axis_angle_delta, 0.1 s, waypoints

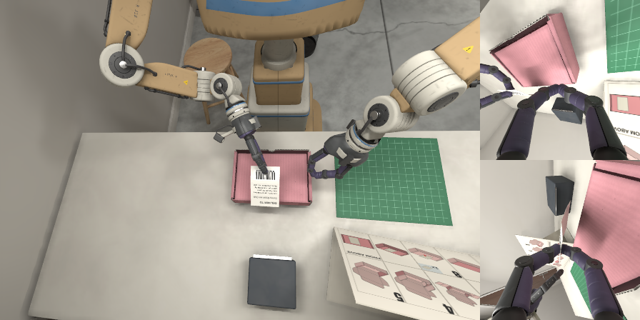R 463 -25 950, 82 44 -37, -41 0 -91, 0, tips 0 -5 145, 0 6 146. L 470 110 944, 23 -42 -88, 34 88 -33, 0, tips 0 3 145, 0 -7 146. Base. Camera 659 20 1573, -33 -16 -93, -8 99 -15

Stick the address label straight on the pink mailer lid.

right position: -3.8 -0.4 -0.7; rotation: 0.02 -1.00 0.01 1.0; gripper: 0.0; thumb: 0.0 1.5 -0.8; index: 0.0 -2.1 -1.2
left position: -0.1 0.0 0.0; rotation: 0.27 0.04 -0.96 0.4; thumb: 0.0 -2.9 -2.1; index: 0.0 4.2 -3.4
base: 0.0 0.0 0.0
